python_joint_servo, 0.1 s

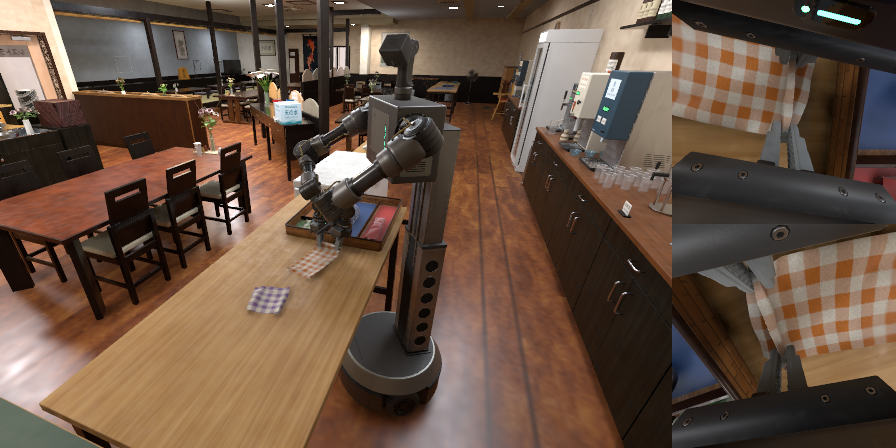R joints 60 17 -112 99 -63 -33 29, 353 -125 34, 1 0 -100, 64 77 0, 9. L joints 51 -8 -110 90 -68 -48 144, 277 -70 38, 14 -12 -98, -67 -75 0, 11. Torso joints 922. Base. Camera 533 1261 841, -16 -88 -45, -98 18 0
right.servo_j([1.052, 0.292, -1.955, 1.724, -1.099, -0.575, 0.509])
right.gripper.move(0.009)
left.servo_j([0.883, -0.144, -1.929, 1.577, -1.193, -0.843, 2.508])
left.gripper.move(0.011)
torso.move(0.922)
base.move(0.000, 0.000, 0.000)

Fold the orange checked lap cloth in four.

right.servo_j([1.038, 0.288, -1.959, 1.698, -1.078, -0.578, 0.484])
right.gripper.move(0.006)
left.servo_j([0.872, -0.145, -1.938, 1.555, -1.163, -0.845, 2.479])
left.gripper.move(0.006)
base.move(0.000, 0.000, 0.001)
